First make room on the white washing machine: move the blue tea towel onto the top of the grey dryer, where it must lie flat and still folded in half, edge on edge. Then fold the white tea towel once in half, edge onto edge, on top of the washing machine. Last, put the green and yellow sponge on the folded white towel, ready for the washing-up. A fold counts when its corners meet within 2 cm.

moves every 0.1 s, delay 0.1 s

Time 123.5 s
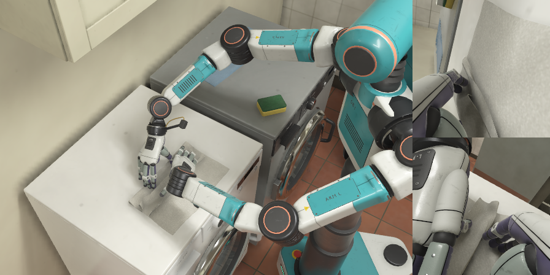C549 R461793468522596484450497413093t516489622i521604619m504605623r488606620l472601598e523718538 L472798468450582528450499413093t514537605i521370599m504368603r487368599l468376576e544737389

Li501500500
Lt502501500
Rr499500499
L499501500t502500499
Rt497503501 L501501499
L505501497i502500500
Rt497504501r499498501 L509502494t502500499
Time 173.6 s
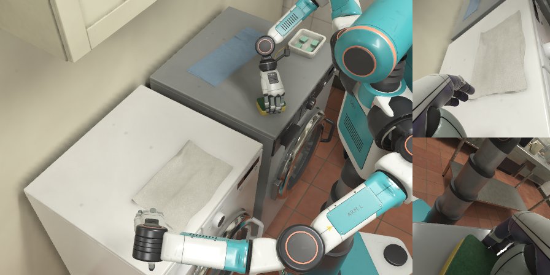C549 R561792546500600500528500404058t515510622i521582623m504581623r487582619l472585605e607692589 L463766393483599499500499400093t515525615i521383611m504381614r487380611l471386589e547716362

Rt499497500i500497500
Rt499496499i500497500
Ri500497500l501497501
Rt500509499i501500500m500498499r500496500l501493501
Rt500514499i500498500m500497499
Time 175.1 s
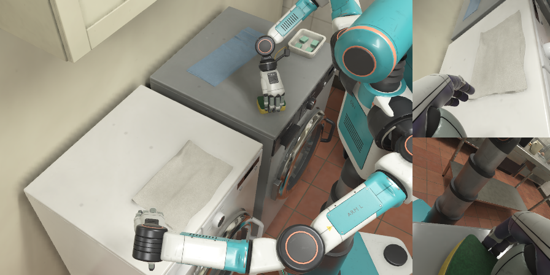C549 R561792546500600500528500404043t517518622i521576623m504574622r487573620l472573608e607692589 L463766393483599499500499400093t515525615i521383611m504381614r487380611l471386589e547716362

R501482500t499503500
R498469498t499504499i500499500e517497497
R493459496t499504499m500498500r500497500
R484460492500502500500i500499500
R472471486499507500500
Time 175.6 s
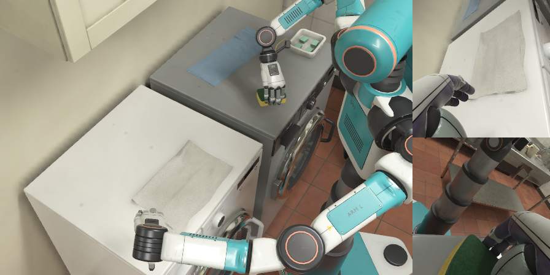C549 R559779545500600500528500404047t517514622i521577623m504574623r488572620l472572608e614690588 L463766393483599499500499400093t515525615i521383611m504381614r487380611l471386589e547716362

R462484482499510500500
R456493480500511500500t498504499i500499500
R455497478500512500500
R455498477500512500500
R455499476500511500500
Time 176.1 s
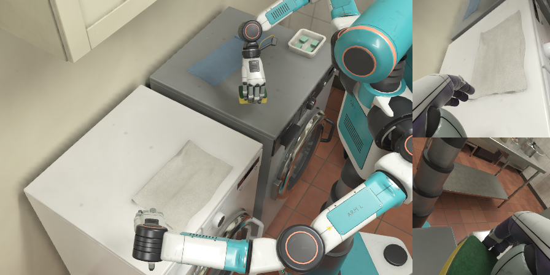C549 R537771535500600500508500400047t517514622i521578623m504575623r487572620l472572608e596693589 L463766393483599499500499400093t515525615i521383611m504381614r487380611l471386589e547716362

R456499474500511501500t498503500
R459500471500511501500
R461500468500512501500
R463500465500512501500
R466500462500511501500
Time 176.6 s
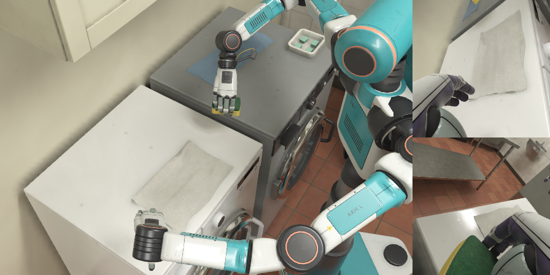C549 R514771519501600500487500401049t516512623i521578623m504574623r487572620l472572608e575698586 L463766393483599499500499400093t515525615i521383611m504381614r487380611l471386589e547716362

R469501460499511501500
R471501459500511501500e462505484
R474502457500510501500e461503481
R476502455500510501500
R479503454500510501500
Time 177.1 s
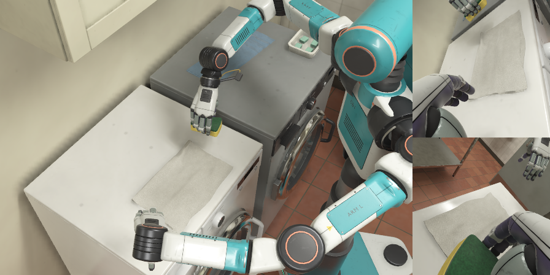C549 R499771499501600500469500405049t516512623i521578623m504574623r487572620l472572608e558701578 L463766393483599499500499400093t515525615i521383611m504381614r487380611l471386589e547716362

R480502453500510501500
R481502453500510501500
R481503453500510501500
R481508456500510501500
R482515459500509501500
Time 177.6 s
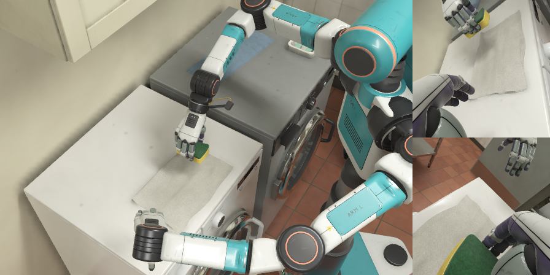C549 R486773471500600500450500413049t516512623i521578623m504574623r487572620l472572608e534706559 L463766393483599499500499400093t515525615i521383611m504381614r487380611l471386589e547716362

R488523470500507501500
R495532485e490515482
R499532497
R500522501
R501513501
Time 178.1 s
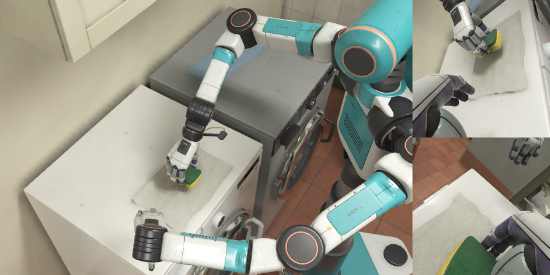C549 R482787460500600500443500418049t516512623i521578623m504574623r487572620l472572608e529713550 L463766393483599499500499400093t515525615i521383611m504381614r487380611l471386589e547716362

R501508500
R500504500
R500502501
hold
hold
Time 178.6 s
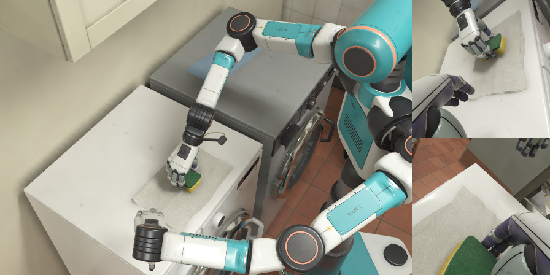C549 R482790460500600500443500418049t516512623i521578623m504574623r487572620l472572608e529714550 L463766393483599499500499400093t515525615i521383611m504381614r487380611l471386589e547716362

hold
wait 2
Rt499500500i500504500m500505500r500505501l500506500
Rt498490500i500514499m500517500r500518501l500516497
Rt499487499i500518498m500520500r500522501l499520495
Rt499485499i500516498m500521499r501521499l501517495
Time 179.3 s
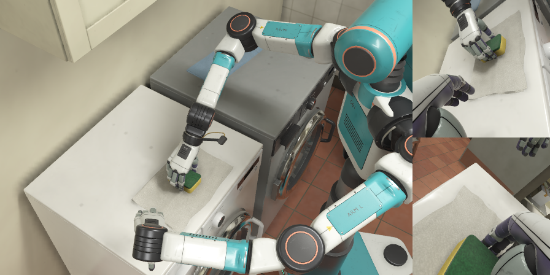C549 R482790460500600500443500418064t516507623i521586623m504585624r487583621l472582606e529714550 L463766393483599499500499400093t515525615i521383611m504381614r487380611l471386589e547716362

Rm500512499r500514498
Rr500507498l500507497
Rt500499500
hold
hold
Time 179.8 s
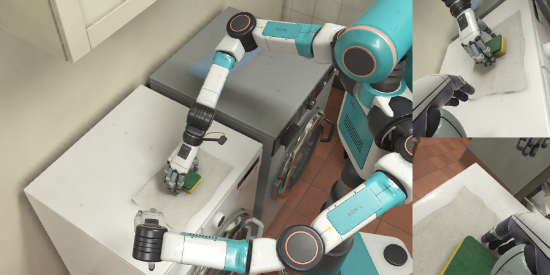C549 R482790460500600500443500418090t515495622i521599620m504601623r487601619l472598601e529714550 L463766393483599499500499400093t515525615i521383611m504381614r487380611l471386589e547716362

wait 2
R501488500
R501476500
R502465503
R505460507500501500500
R512464517500504499500e513481522
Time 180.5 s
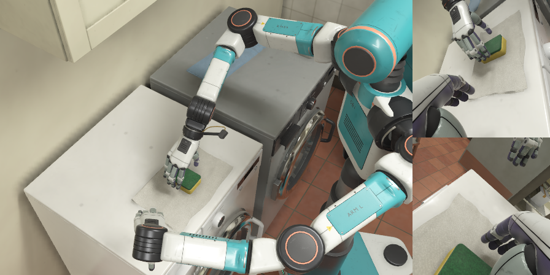C549 R482779461499600500443500418090t515495622i521599620m504601623r487601619l472598600e530709554 L463766393483599499500499400093t515525615i521383611m504381614r487380611l471386589e547716362

R520473526500507499500e520483528
R524481532500509500500
R526488535500509500500
R527491536500509499500
R527491536500509499500
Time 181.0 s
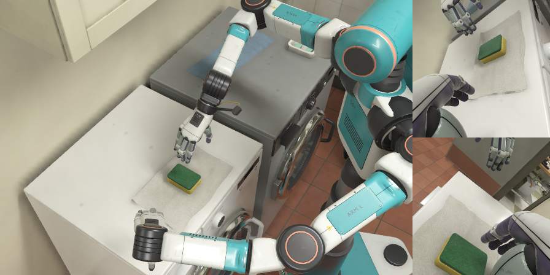C549 R492768475499600500433500426090t515495622i521599620m504601623r487601619l472598600e541703567 L463766393483599499500499400093t515525615i521383611m504381614r487380611l471386589e547716362

R527491536500509499500
R527491535500509499500
R524491532500508500500
R520493528500506500500
R516495521500505499500
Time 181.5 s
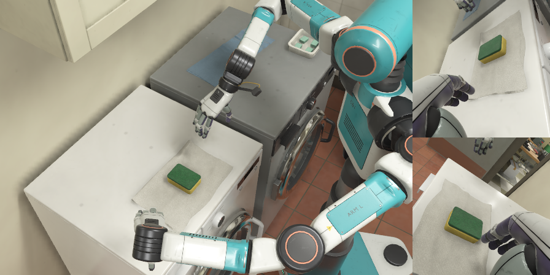C549 R507763494500600499422499438090t515495622i521599620m504601623r487601619l472598600e563700581 L463766393483599499500499400093t515525615i521383611m504381614r487380611l471386589e547716362

R511496514500504499500
R505498507
hold
R501500500
hold
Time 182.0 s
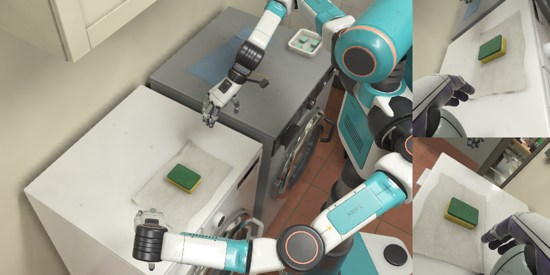C549 R511761501500600499418500442090t515495622i521599620m504601623r487601619l472598600e573698585 L463766393483599499500499400093t515525615i521383611m504381614r487380611l471386589e547716362

hold
hold
hold
hold
hold
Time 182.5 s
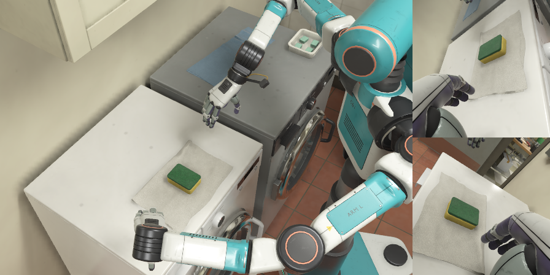C549 R512761501500600499418500442090t515495622i521599620m504601623r487601619l472598600e573698585 L463766393483599499500499400093t515525615i521383611m504381614r487380611l471386589e547716362

hold
hold
hold
hold
hold
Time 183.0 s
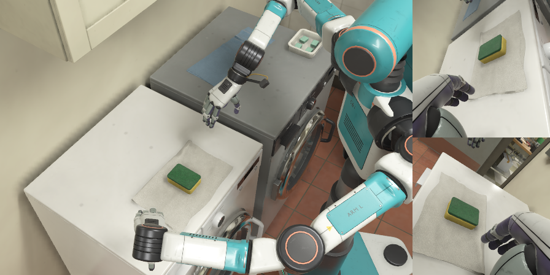C549 R512761501500600499418500442090t515495622i521599620m504601623r487601619l472598600e573698585 L463766393483599499500499400093t515525615i521383611m504381614r487380611l471386589e547716362

done
